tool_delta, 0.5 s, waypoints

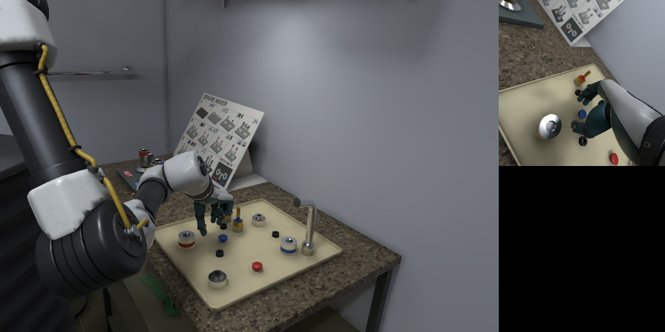R -75 458 773, 3 100 6, 45 -6 89, 42, tips 15 18 124, 24 75 125, 6 75 125, -10 40 66, -22 39 60. Base. Camera 512, 2 36 93, 100 -5 0

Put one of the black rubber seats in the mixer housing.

R500500500500500500501t500500500i499501500m500501500r500500500l501500500 B500500423
